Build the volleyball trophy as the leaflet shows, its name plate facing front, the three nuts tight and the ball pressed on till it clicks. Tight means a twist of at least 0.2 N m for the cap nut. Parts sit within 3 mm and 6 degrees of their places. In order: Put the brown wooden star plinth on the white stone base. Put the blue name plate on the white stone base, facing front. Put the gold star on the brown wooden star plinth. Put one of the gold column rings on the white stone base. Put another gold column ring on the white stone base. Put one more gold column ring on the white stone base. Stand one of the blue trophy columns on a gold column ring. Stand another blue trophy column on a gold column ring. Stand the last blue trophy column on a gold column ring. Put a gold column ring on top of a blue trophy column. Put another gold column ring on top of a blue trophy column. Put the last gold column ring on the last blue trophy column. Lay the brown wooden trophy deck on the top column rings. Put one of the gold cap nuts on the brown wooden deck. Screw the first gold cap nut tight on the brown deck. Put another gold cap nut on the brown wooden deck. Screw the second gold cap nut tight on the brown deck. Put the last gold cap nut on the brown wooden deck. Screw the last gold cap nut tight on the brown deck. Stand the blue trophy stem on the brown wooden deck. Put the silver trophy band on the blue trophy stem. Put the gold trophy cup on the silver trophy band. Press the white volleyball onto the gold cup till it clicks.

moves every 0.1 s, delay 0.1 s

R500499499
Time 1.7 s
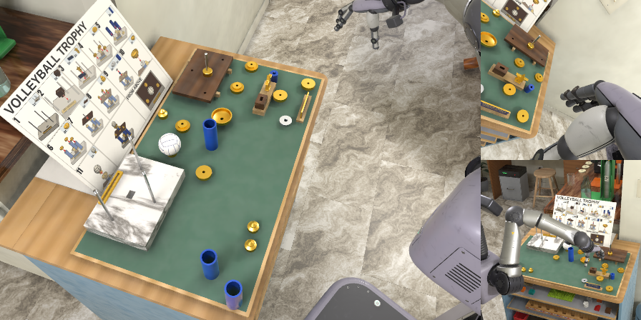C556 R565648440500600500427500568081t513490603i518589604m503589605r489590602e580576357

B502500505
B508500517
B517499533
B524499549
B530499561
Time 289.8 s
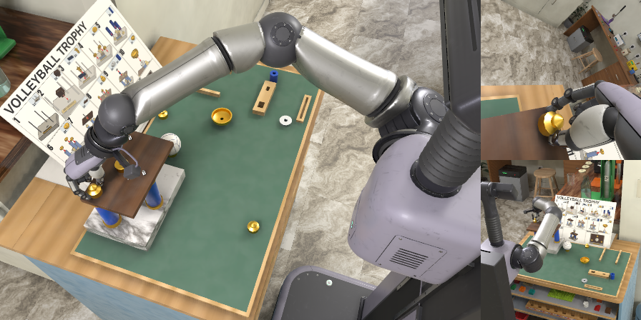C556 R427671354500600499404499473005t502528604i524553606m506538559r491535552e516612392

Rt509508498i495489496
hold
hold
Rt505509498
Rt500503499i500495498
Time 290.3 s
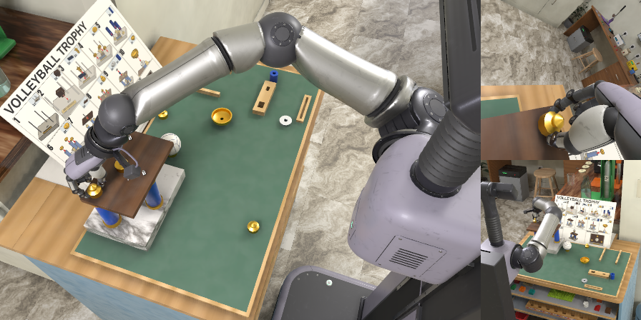C556 R427671354500600499404499473007t504527604i520555606m506538559r491535552e516612392

Rt497496500i503501499
Rt497495500i503502499
Rt501494500i499503499
Rt505495500i494503500
Rt509496500i491503500
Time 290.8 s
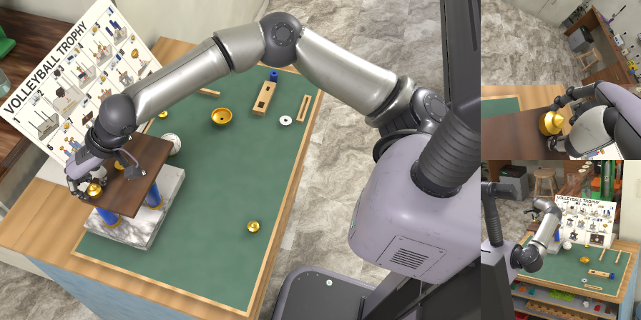C556 R427671354500600499404500473014t502522604i522558605m506538559r491535552e516612392

Rt501500500i499500500
Rt501500500i499500500m500500501
Rt504499500i497500500m500499503r500499503
Rt506498500i496501500r500499504
Rt505506500i496498500
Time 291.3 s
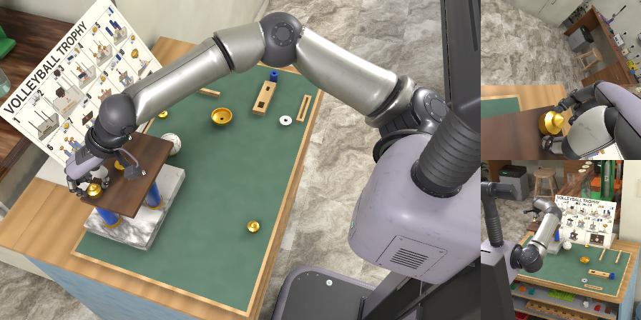C556 R427671354500600499404500473016t509519604i515560605m506537561r491534553e516612392

Rt502505500i498497500
Ri499496500
Rt500499500i500495500
Rt500502500i500498500
Rt501507498i501494498m500500499r500500499
Rt501512497i501491497m500500497r500500497
Ri501490497
Rt501511497m500500497
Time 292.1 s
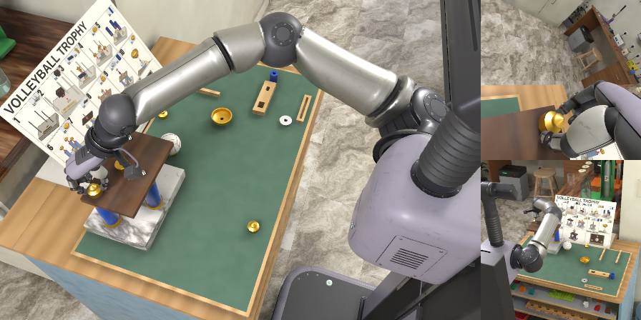C556 R427671354500600499404500473011t512523604i513557605m506537560r491534554e516612392

Rm500500497r500500498
Rr500500498
Rm500500497r500500498
hold
Rm500500498r500500498
Rm500500498
hold
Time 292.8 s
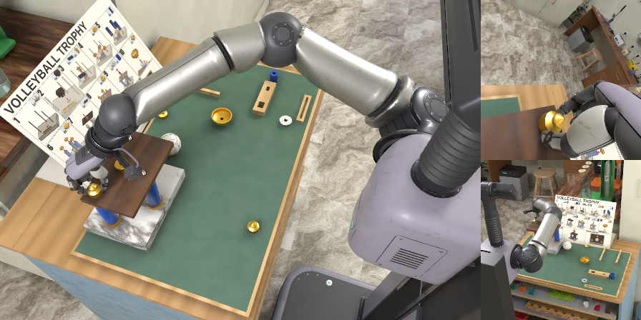C556 R427671354500600499404500473010t512524604i512557605m506537555r491534550e516612392

Rm500501498r500501498
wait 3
Rr500501499
hold
hold
Rm500500501r500500501
Rt500499500i500501500r500499502
Rt499495500i500505500m500500502
Rt495496500i504504500m500500502r500499502
Rt490500500i510501500m500500502r500500502
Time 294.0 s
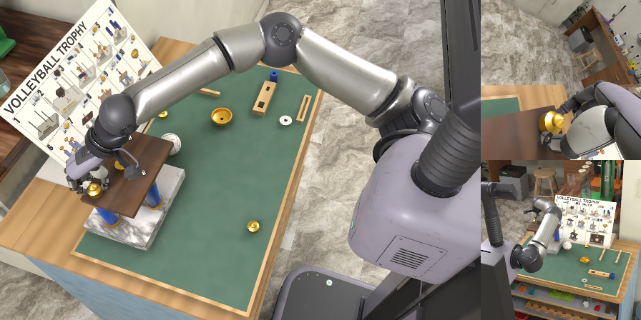C556 R427671354500600499404499473016t511520604i513560605m506538554r491535549e516612392

Rt486505500i513496500m500500502r500500502
Rt488507500i512493500
Rt496508500i505492500
Rt505511499i498490498m500500501r500500501
Rt510513499i493487497
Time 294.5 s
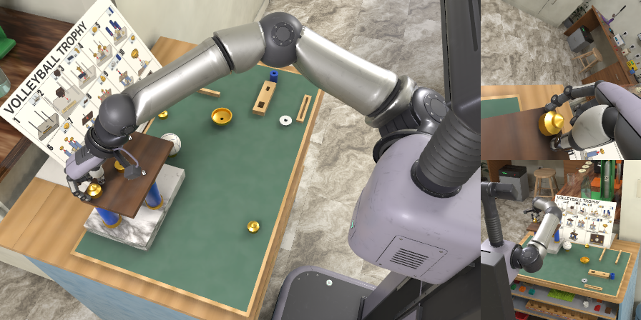C556 R427671354500600499404499473006t497527604i527553605m506538556r491535551e516612392

Rt511508499i493490497
Rm500500501
Rt510507499
Rt510508498i495490496
Rt510508497i494490496r500500501
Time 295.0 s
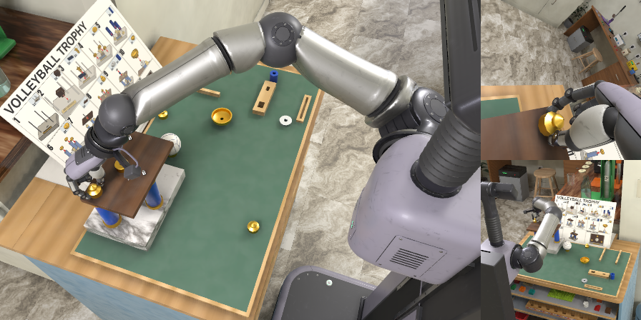C556 R427671354500600499404499473005t502528605i523553605m506538557r491535552e516612392

Rt511509497i494490496
Ri494489496
Rt510511496i495489496
Rt509512496
Rt504500499i496501499
